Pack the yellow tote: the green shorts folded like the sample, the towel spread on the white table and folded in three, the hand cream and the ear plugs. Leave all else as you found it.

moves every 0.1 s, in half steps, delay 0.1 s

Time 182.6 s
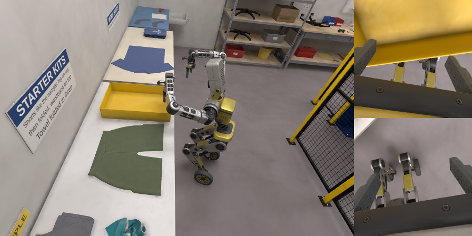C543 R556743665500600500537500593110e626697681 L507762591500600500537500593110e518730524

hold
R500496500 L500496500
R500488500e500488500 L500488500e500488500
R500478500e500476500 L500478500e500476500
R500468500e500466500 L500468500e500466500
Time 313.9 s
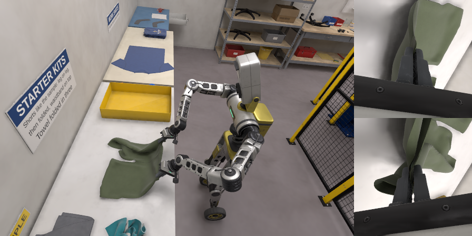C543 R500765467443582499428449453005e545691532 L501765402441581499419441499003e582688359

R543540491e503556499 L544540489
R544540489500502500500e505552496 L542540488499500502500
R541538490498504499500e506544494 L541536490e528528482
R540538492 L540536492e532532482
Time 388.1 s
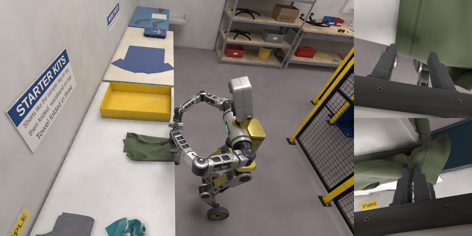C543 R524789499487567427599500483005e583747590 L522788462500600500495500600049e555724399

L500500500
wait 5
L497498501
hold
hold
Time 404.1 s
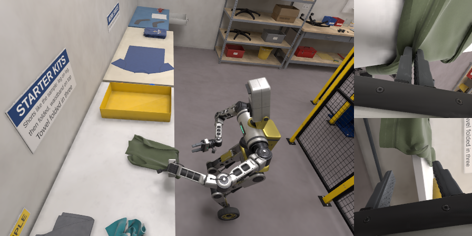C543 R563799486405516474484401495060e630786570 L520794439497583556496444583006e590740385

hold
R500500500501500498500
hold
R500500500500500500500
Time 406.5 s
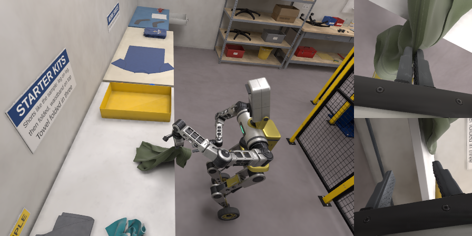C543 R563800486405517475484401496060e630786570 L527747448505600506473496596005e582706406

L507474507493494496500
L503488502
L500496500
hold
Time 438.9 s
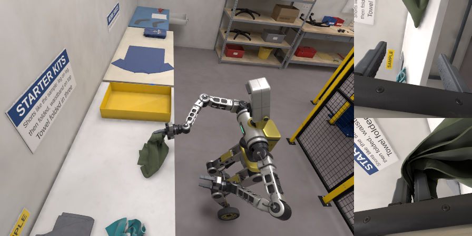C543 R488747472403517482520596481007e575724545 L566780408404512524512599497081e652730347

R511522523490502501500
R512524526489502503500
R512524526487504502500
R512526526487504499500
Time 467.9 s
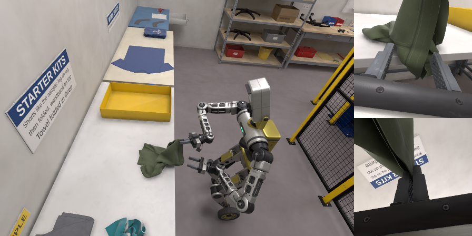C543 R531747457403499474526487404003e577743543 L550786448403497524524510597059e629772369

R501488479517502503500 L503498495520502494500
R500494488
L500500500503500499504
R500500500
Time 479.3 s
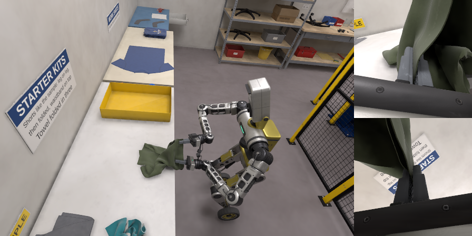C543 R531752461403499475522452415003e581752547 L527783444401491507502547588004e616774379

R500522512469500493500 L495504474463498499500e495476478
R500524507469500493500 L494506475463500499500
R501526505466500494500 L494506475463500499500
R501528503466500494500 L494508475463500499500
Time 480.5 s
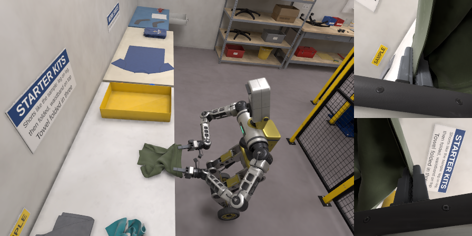C543 R531773463403499475510407466003e592770548 L524787430401499512502596529004e616762368

R503538499475500494500 L494508482471502501500
R503538499477500495500 L495510485472500499500
R500536500477500495500 L495508485476500501500
R500532500480500495500 L497508486478500501500
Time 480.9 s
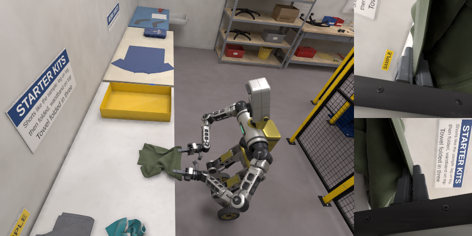C543 R531781462403499475506402483003e596776547 L523789427401501513502600509004e616760367

R502528501483500497500 L496508488481500500500
R502518501489500498500 L496504491488500500500
hold
hold
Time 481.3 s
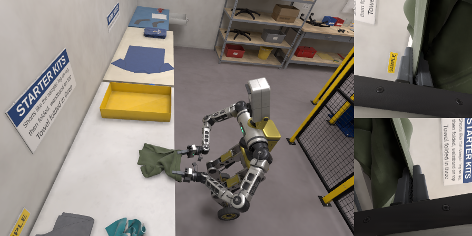C543 R531785462403499474504400492003e598778546 L523790426401502514502600500004e616759366

L500500496500498500500
hold
hold
L498500496
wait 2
R501502503494502499500 L500490496493498500500
R504506500485502498500 L503480495483498501500
R507508497480502497500 L506474494477500503500
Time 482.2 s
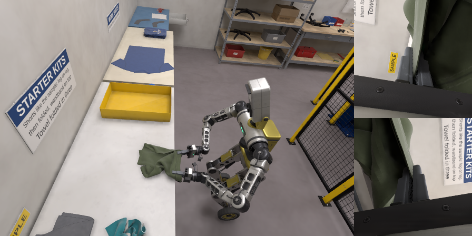C543 R531785462403498475503400495003e599779546 L523789426401502513502600496004e616757365

R507508497478500498500 L505472496477500503500
R506506494476500497500 L507470497476500501500
R507506493476500497500e506508490 L507466500473500502500
R508506491473500498500 L507466500470500503500
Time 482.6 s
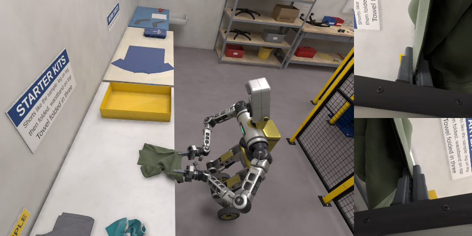C543 R533786461403496476501401512003e601781544 L524783425401504513501597478004e616753363

R508506491471500498500 L506464501470500503500e496474491
R508504491469500497500 L509462501467500503500e496472491
R507502488469500497500 L509462501467502503500e495470492
R508502486469500497500 L508462502466502502500
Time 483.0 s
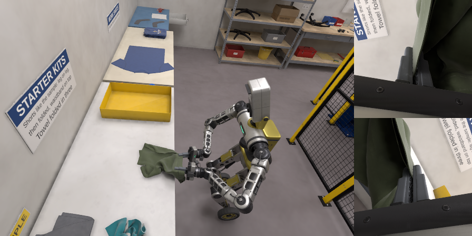C543 R534788459403493477499406533003e604784541 L526775426401505512499590456004e616747361

R507500488467500496500 L508460502465500504500
R508500486467500496500 L507460504465500504500
R508500486467500496500 L506460506463502503500
R508500486467500496500 L504460505463502503500
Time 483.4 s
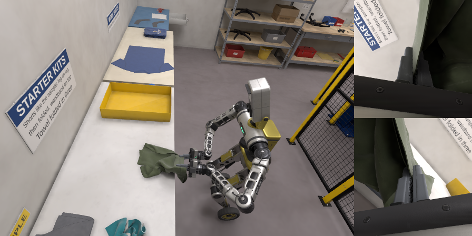C543 R536788455403491479496416555003e607786537 L528767426401506512497575434004e615742359

R510498487465500495500 L506460506463502503500
R510496487466498498500 L506460506463502503500
R508494486466498498500e505504484 L506460506465502504500
R508492486467498496500e503502483 L505460508465502504500
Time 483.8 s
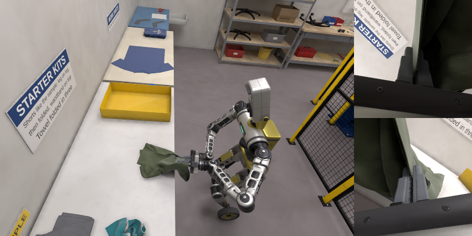C543 R538786452403488480493433574003e609788533 L529759428401509512495554416004e614737359

R508490486469498497500 L505458510466502505500
R507488488472500497500 L507460511467504503500
R506486487472500497500 L505462510467504503500
R507484485473498498500 L505464510469502505500
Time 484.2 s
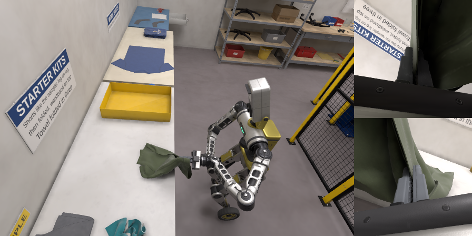C543 R539783449403486482491452587003e610788528 L531752431401510512492532406004e613732359

R507484485473498498500 L506468513472502504500
R506484487476498497500 L506470513475502503500
R506484487478498498500 L506472513476502501500e486472508
R506484487479498499500e499498486 L506476513477502503500
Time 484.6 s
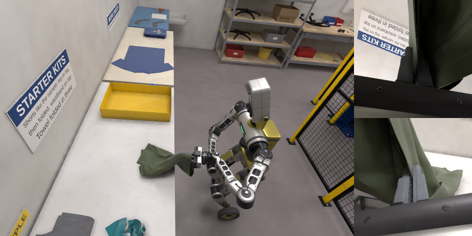C543 R541779446403484483489469595003e611789525 L532746433401511512490512401004e610727360

R506484490482500498500 L505480510480502502500
R504488493488500500500 L503486507489502503500
hold
L499500502500500500500
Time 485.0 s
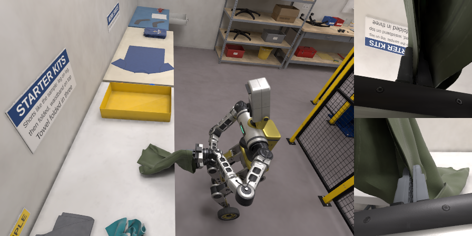C543 R542777444403483485488480597003e611788523 L533742435401511512488500401004e609724361

L500500500
hold
hold
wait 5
R500500500500500500522
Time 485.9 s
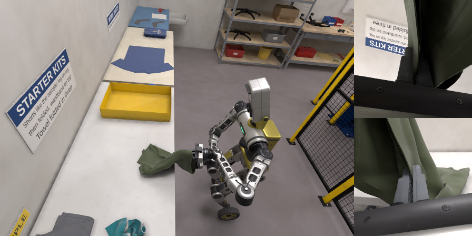C543 R542777444403483485488480597003e611788523 L533742435401511512488501401004e609724361

hold
hold
hold
hold
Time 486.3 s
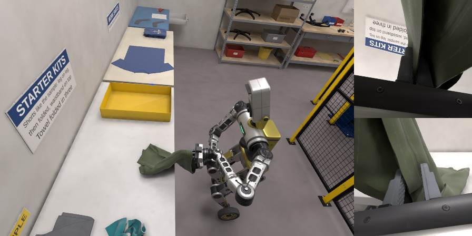C543 R541777444403483485488480597025e611788523 L533742435401511512488501401004e609724361

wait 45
R502500501
R515504502499500497500
R533508504500500496519
R547512503500500493500
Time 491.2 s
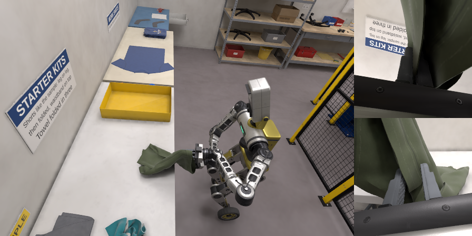C543 R545777444402484485488480597027e613790523 L533742435401511512488501401004e609724361

R554516500497498489540
R556520497491498485524
R558522493486496480520
R558524489485496479500e533514497
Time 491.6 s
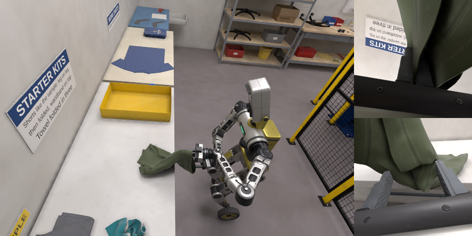C543 R557781444402495483484487598087e621794524 L533742435401511512488501401004e609724361

R555526487486494480513
R546524486487496483500e516506496
R539522486488496485500e503500495
R524512491494498491500e497498498
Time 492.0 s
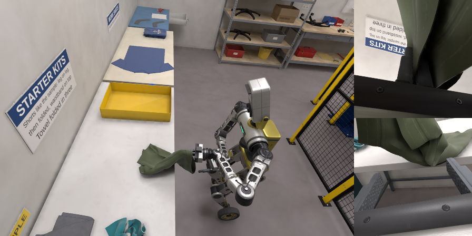C543 R567787441402506480480499598100e624795524 L533742435401511512488501401004e609724361

hold
hold
hold
hold
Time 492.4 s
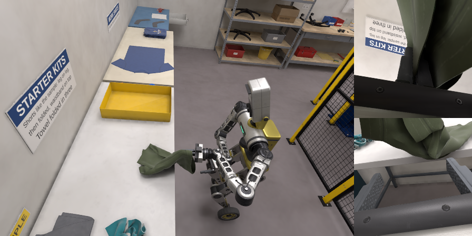C543 R568787441402507479479500598100e624795524 L533742435401511512488501401004e609724361

hold
hold
hold
hold
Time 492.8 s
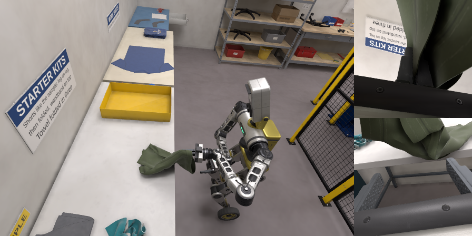C543 R568787441402507479479500598100e624795524 L533742435401511512488501401004e609724361

hold
hold
hold
R495500490498504499503
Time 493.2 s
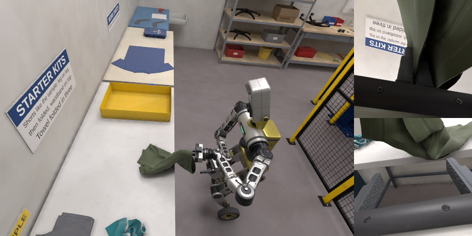C543 R568787441402507479479500598100e624795524 L533742435401511512488501401004e609724361

R491498480498506499500e486490470
R493498484500504500500e471486478
Re464484494
R500500500500500500504e465484500
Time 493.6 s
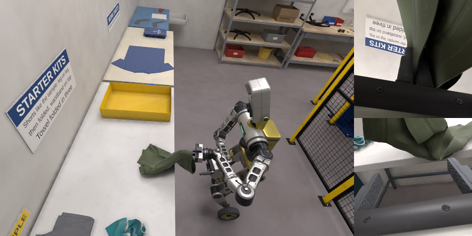C543 R567787438402507482482500598103e619792520 L533742435401511512488501401004e609724361

R496498491500504500500e476486485
R490498478500508500503e485484463
R487494471500510500500e490482454
R488496474500510500500e488482458
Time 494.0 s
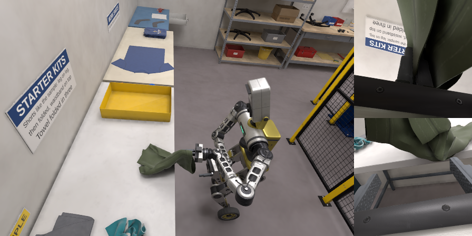C543 R565786434401507487487500599110e615789513 L533742435401511512488501401004e609724361

R493498481e489486472
hold
hold
hold
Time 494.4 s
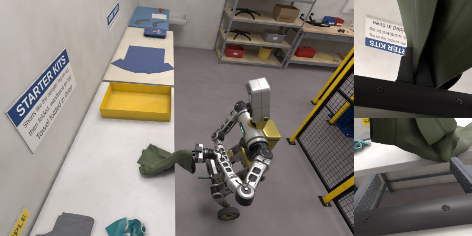C543 R564786432401507489489500599110e614787510 L533742435401511512488501401004e609724361

hold
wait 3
R502498515 L499494513
R505498531 L499488528498502499500
R505500541 L500482538
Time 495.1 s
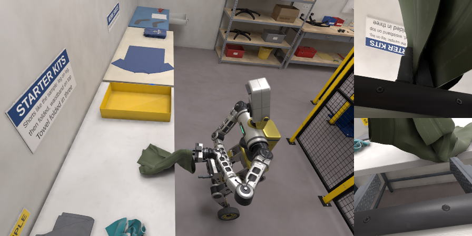C543 R565786435401507489489500599110e614788513 L533741438401512512488500401004e607724363

R508498545 L501482540499502497500
R508498547 L501484545499502497500
R508498552 L501486548
R509498555e495504551 L505490550498502499500
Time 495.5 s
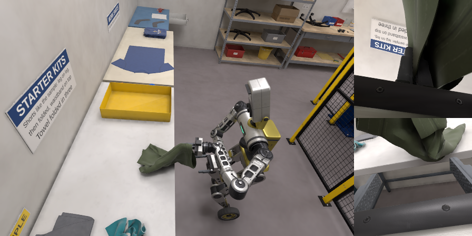C543 R566785445401507489489500599110e614790523 L533738447402514513487500401004e599721370

R509498557e495502553 L505494553499502497500
R508498559e500502554 L507496554
R509498557500502500500e504502554 L507498554
R510498556e504500551 L510500553
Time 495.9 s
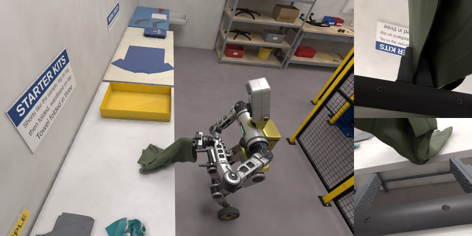C543 R568785458401507489489500599110e613791535 L534737459402515514486500401004e591720379

R509498555e504498551 L510502548
R508498552e505496550 L510502546
R507498546e505494545 L509502543
R507500539 L509504538
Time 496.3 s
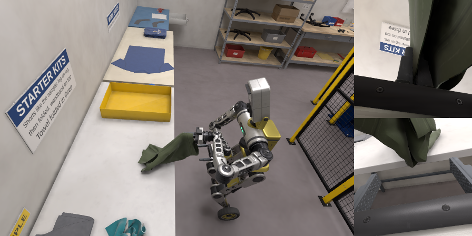C543 R570785469401507490490500599110e614790545 L536738469402515514486500401004e585721390

R505500534 L509506531
R504498521 L507502519
L503500507
hold
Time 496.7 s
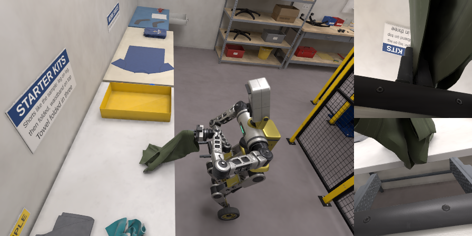C543 R571784474401507490490500599110e615789550 L537738473402515514486500401004e583722394

hold
hold
hold
hold
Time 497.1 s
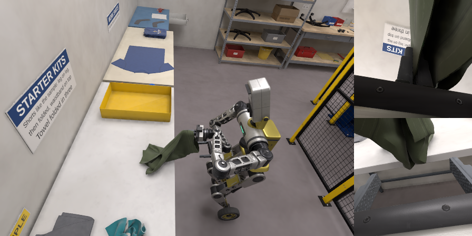C543 R571784473401507490490500599110e615789550 L537738473402515514486500401004e583722394

hold
hold
hold
hold
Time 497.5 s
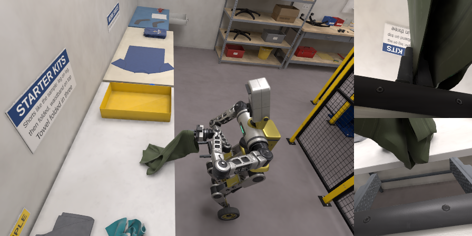C543 R571785473401507490490500599110e615789550 L537738473402515514486500401004e583722394

hold
hold
hold
hold
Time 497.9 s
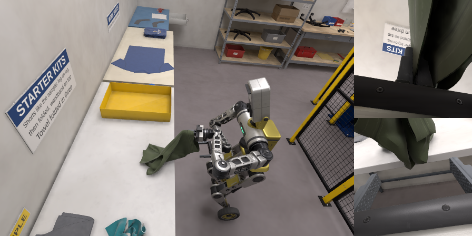C543 R571785473401507490490500599110e615789550 L537738473402515514486500401004e583722394

hold
hold
hold
hold
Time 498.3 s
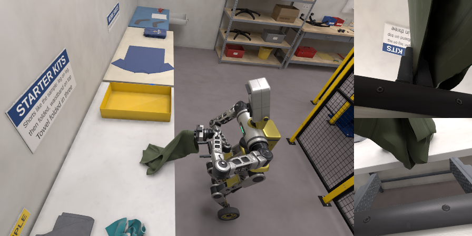C543 R571784473401507490490500599110e615789550 L537738473402515514486500401004e583722394

hold
hold
hold
hold
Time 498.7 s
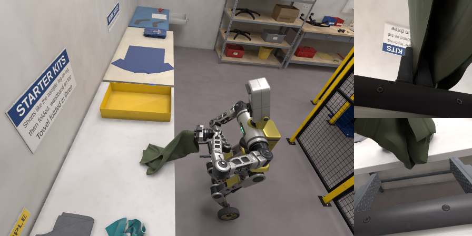C543 R571785473401507490490500599110e615789550 L537738473402515514486500401004e583722394

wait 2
R500498500 L500496500
R500490500e498488499 L500488500e501486498
R500476500e498472499 L500474500e501472498
R500462500e500460500 L500462500e501460498
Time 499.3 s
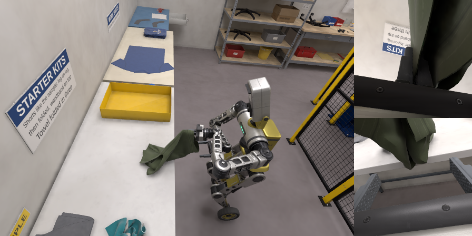C543 R571782473401507490490500599110e615786550 L537735473402515514486500401004e584719394

R500452500e498456499 L500452500e501454498
R500446500e498456499 L500446500e501452498
R500448500e498458499 L502446501e501452498
R500458500e500460500 L502456501e500458500
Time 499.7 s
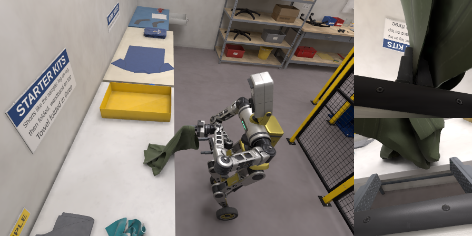C543 R571771473401507490490500599110e615777550 L537725473402515514486500401004e584709394

R500460500e500460500 L500460500e500460500
R501460498e500460500 L500460500e501460498
R501460498e500460500 L500460500e501460498
R500460500e500460500 L500460500e501460498
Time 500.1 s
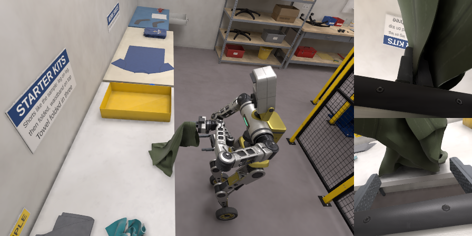C543 R571762473401507490490500599110e615769550 L537716473402515514486500401004e584700394

R500460500e500460500 L500460500e501460498
R502460501e500460500 L500460500e500460500
R502462501e502460501 L502460501e500460500
R500462500e502458501 L502462501e500460500
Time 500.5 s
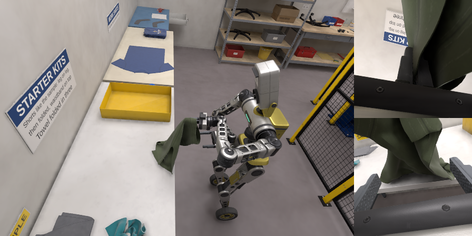C543 R571754473401507490490500599110e615760550 L537708473402515514486500401004e584691394

R500470500e502458501 L502468501e500464500
R500482500e502470501 L500480500e500476500
hold
hold
